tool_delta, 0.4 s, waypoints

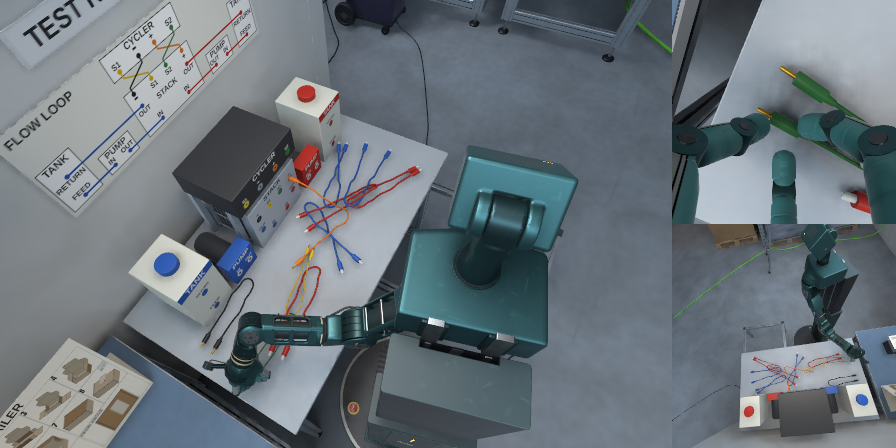R -317 1199 201, -4 100 -8, 52 9 85, 25, tips 0 -21 153, 18 10 152, -18 10 153. Base. Camera 2055, -6 86 50, 100 6 0

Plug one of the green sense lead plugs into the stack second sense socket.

R500502520500500500499i499499500m501499500 B500500500
